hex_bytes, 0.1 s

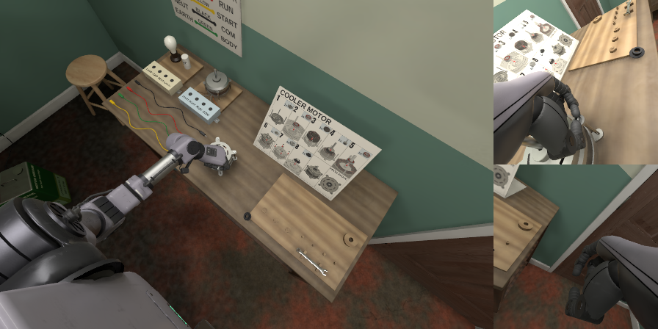R 385 753 -245, 0 100 0, 75 0 66, 8, tips 15 30 109, 22 63 109, 5 43 74, -11 40 66, -27 38 59. L -110 878 328, 8 100 0, -100 8 1, 0, tips 16 -33 107, 21 -52 109, 5 -44 74, -11 -40 65, -27 -38 59. Base. Head 40 69. Camera 949, 0 93 36, 100 0 0

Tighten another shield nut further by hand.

800800800800800800EA9800800800800800800800800800800800800800800800800800800801800810FFF8067D77E07F98247DE800800800800800800800800800800800800800800
